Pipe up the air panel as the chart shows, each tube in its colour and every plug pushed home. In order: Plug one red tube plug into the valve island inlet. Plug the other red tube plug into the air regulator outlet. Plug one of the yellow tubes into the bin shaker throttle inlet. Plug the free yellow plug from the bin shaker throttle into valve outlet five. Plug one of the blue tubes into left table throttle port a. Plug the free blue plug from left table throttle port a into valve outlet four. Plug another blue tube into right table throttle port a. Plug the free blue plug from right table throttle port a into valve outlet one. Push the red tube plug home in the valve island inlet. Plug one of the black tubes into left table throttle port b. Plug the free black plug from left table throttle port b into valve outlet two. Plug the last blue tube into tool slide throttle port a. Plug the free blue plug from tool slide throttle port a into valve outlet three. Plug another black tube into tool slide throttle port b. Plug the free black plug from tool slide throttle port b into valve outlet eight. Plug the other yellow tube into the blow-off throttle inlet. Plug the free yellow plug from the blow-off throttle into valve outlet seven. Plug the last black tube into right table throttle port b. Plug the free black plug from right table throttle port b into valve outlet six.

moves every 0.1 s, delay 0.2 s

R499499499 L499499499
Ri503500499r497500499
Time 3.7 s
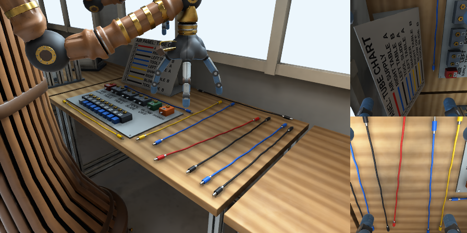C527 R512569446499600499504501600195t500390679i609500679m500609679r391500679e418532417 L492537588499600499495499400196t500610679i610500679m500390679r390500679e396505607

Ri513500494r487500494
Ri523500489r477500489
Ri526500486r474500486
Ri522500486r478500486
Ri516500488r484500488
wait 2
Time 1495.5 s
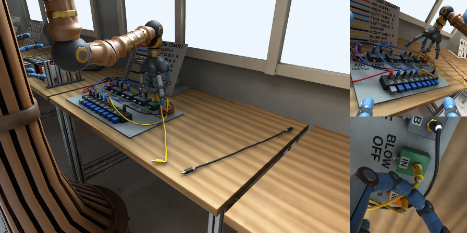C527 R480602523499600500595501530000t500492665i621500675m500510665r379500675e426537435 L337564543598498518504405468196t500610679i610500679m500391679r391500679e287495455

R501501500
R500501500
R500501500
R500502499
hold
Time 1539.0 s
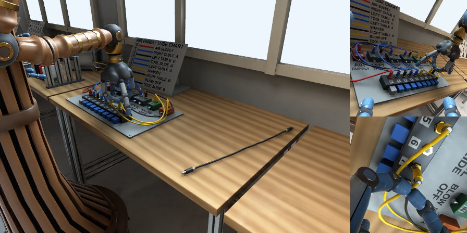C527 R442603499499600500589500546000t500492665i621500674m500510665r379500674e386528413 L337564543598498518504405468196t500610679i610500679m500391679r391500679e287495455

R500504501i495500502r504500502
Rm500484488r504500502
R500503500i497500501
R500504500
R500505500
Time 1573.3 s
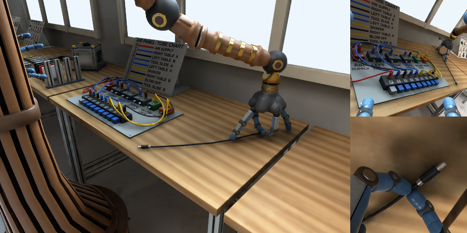C527 R588620462500600501530501405000t500492665i625500673m500510665r369500670e492511463 L337564543598498518504405468196t500610679i610500679m500391679r391500679e287495455

R499480498r503500501
R499477498r502500501
R499479497r503500501
R498485497r503500502
R498491499
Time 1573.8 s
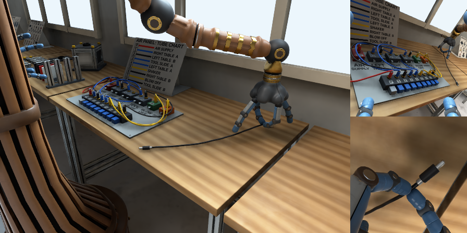C527 R588610462501600501530501405000t500492665i621500675m500510665r376500673e488513465 L337564543598498518504405468196t500610679i610500679m500391679r391500679e287495455

R499496500
hold
hold
hold
hold
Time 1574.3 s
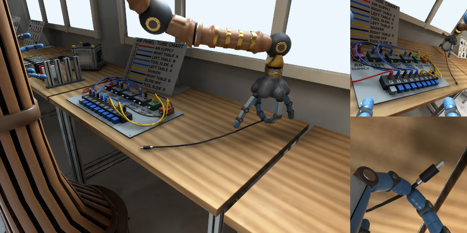C527 R588606461500600501530501405000t500492665i621500675m500510665r379500675e487514465 L337564543598498518504405468196t500610679i610500679m500391679r391500679e287495455

hold
hold
R499497499
R499492494500502500500
R499486488500505500500
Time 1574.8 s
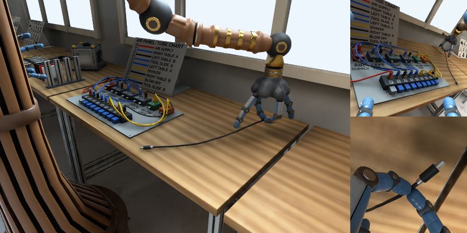C527 R588606461500600501530501405000t500492665i621500675m500510665r379500675e487514465 L337564543598498518504405468196t500610679i610500679m500391679r391500679e287495455

R498479482500508500500
R498475477500509500500
R498474474500510500500
R498475473500510500500e502499500
R498475474500509501500
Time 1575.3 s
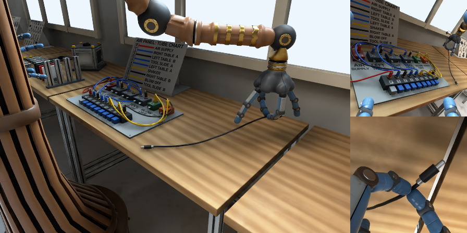C527 R588598454501600501520501402000t500492665i621500675m500510665r379500675e486515465 L337564543598498518504405468196t500610679i610500679m500391679r391500679e287495455

R498475474499510501500
R498475471499510500500
R499475470500508500500
R500474466500508501500
R502472463500508501500
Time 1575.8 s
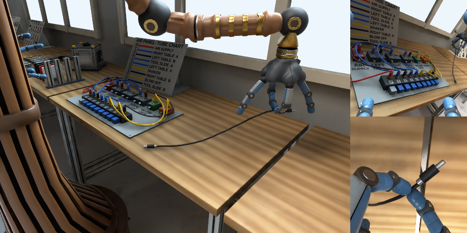C527 R588585439501600501502501400000t500492665i621500675m500510665r379500675e486515463 L337564543598498518504405468196t500610679i610500679m500391679r391500679e287495455

R503474465500508500500
R505477469499507500500
R506484479499505500500
R508490490499503500500
R512495504500498500500
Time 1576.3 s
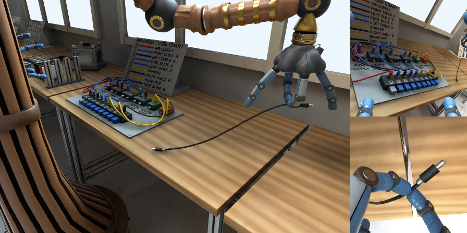C527 R590572420501600501487501401000t500492665i621500675m500510665r379500675e493511459 L337564543598498518504405468196t500610679i610500679m500391679r391500679e287495455

R516497517500493500500
R520498529499490500500
R523499537499489500500
R523498543500490499500
R520498546500490499500
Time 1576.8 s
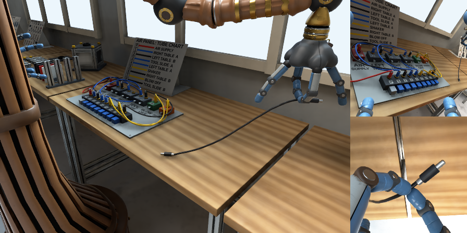C527 R598570424500600501494501400000t500492665i621500675m500510665r379500675e500505458 L337564543598498518504405468196t500610679i610500679m500391679r391500679e287495455

R516498547500490499500
R513498545501490499500
R506498542501490499500
R501497538501489499500
R494498537501489500500
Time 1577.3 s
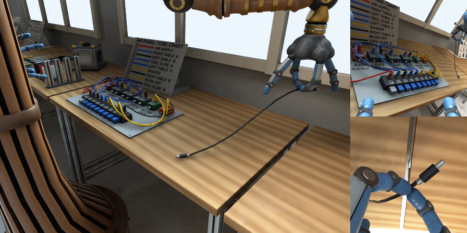C527 R609570449500600500513500401000t500492665i621500675m500510665r379500675e506497464 L337564543598498518504405468196t500610679i610500679m500391679r391500679e287495455

R490498537500489500500
R486499537500488499500
R484500536501488499500
R479500536501489500500
R474501536500489501500
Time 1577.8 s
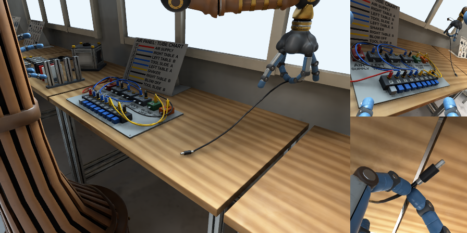C527 R606569469500600500534500406000t500492665i621500675m500510665r379500675e502498472 L337564543598498518504405468196t500610679i610500679m500391679r391500679e287495455

R471500536500488500500
R470500534500489500500
R474500526500491501500
R480499517500494501500
R490499508
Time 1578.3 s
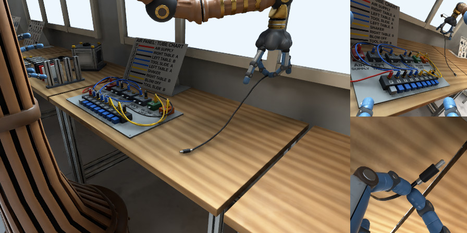C527 R593570489501600501553500415000t500492665i621500675m500510665r379500675e489506480 L337564543598498518504405468196t500610679i610500679m500391679r391500679e287495455

R496499502
hold
hold
hold
hold
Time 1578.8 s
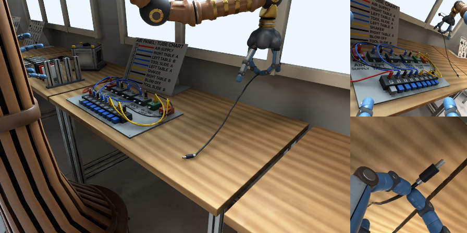C527 R588570494500600500558500418000t500492665i621500675m500510665r379500675e485509481 L337564543598498518504405468196t500610679i610500679m500391679r391500679e287495455

hold
hold
hold
hold
hold
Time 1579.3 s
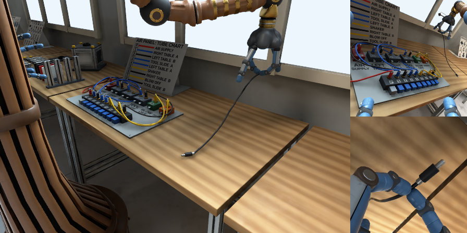C527 R588570494500600501558500418000t500492665i621500675m500510665r379500675e486509481 L337564543598498518504405468196t500610679i610500679m500391679r391500679e287495455

hold
hold
R494505505500497500500
R488510512500494500500
R481515518500492500500
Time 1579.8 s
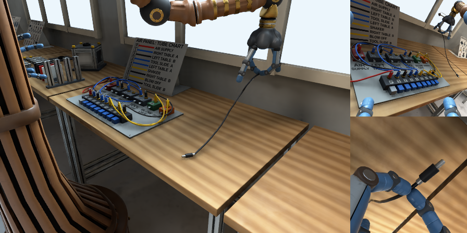C527 R588570494500600501558500418000t500492665i621500675m500510665r379500675e486509481 L337564543598498518504405468196t500610679i610500679m500391679r391500679e287495455

R478517521500490500500
R477519522500489500500
R478518521500489500500
R478518520501489500500
R480517520501490500500
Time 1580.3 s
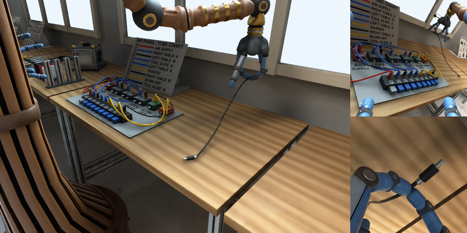C527 R579579503500600500570500429000t500492665i621500675m500510665r379500675e478514482 L337564543598498518504405468196t500610679i610500679m500391679r391500679e287495455

R481517519500490500500
R481517519500490500500
R481518519501491500500
R481518519501493500500
R481518519500493500500
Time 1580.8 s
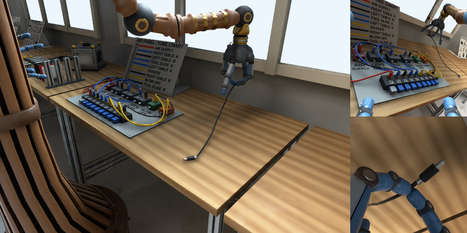C527 R569589514500600500583500444000t500492665i621500675m500510665r379500675e470518482 L337564543598498518504405468196t500610679i610500679m500391679r391500679e287495455

R481518518500493500500
R481518517501493500500
R483517517501493500500
R484516515500493500500
R484516513500493500500
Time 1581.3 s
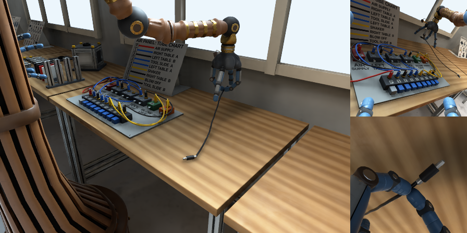C527 R559599525499600500590501456000t500492665i621500675m500510665r379500675e465520482 L337564543598498518504405468196t500610679i610500679m500391679r391500679e287495455

R486516510501493500500
R487515508501493500500
R489514507500494499500
R491514507
R492514506501498500500
